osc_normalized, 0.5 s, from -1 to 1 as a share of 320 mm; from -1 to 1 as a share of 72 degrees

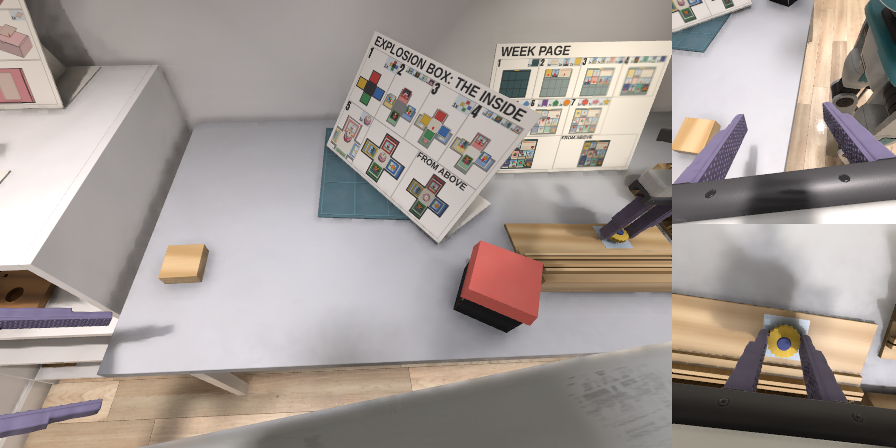R 398 -693 30, 0 0 -100, -17 -99 0, 41. L 276 279 156, 11 -76 -65, -99 -15 0, 100. Base. Head -10 54. Camera 142 -13 563, 58 -10 -81, -17 -98 0

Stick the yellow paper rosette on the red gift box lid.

[-0.054, 0.243, 0.179, 0.000, 0.000, 0.374, 0.46, 0.000, 0.000, 0.000, 0.000, 0.000, 0.000, -0.56, 0.000, 0.000, 0.000, 0.000, 0.000]
